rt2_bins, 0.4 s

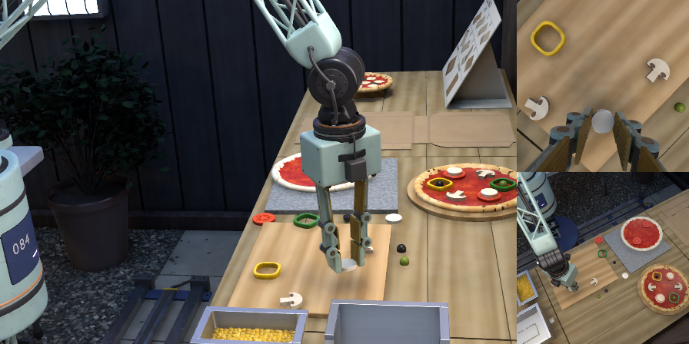R 820 -54 76, 1 0 -100, 82 57 1, 35. Camera 973 -1309 780, -22 90 -39, 98 20 -8

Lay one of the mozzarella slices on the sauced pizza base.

0 115 182 148 128 128 128 208
